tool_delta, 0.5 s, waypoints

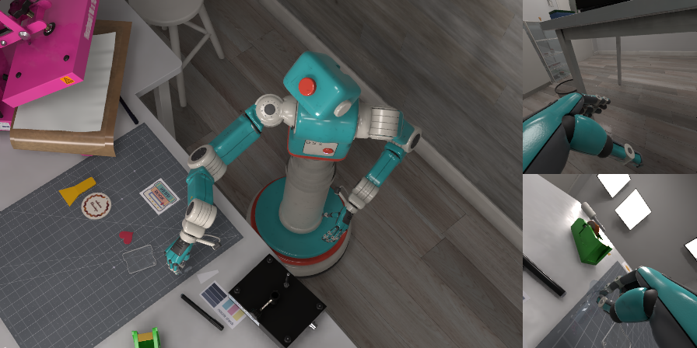R -133 1600 593, -9 95 -29, -64 -28 -72, 0, tips 11 27 80, 12 35 82, 4 30 42, -7 28 38, -14 27 34. L 271 1832 824, -73 68 0, 2 2 100, 63, tips 10 8 81, 14 -69 82, 3 -70 83, -8 -70 80, -19 -69 68. Camera 2436, 4 88 48, 100 -5 0

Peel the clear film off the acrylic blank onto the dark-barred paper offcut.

R583476541523509471500t500504499i500494497m500500500r500500499l501499500 L500500500500500500500
